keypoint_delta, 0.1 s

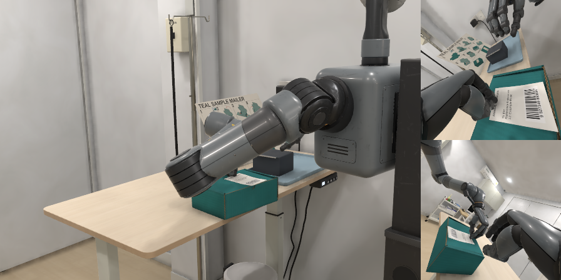R 221 341 1506, -64 74 -19, -71 -67 -20, 16, tips 17 31 124, 25 63 124, 6 63 125, -14 63 121. L 57 416 1440, 2 99 13, -19 13 -97, 0, tips 15 -45 118, 24 -49 124, 6 -50 124, -13 -48 121. Base. Camera 1392, -1 21 98, 100 3 0

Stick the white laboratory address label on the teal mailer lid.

R499500500497498500504504502t501501500i500500500m500500500r500500500 L501509499503500495503500495t503491495i500506498m500504499r500500500 B500500500
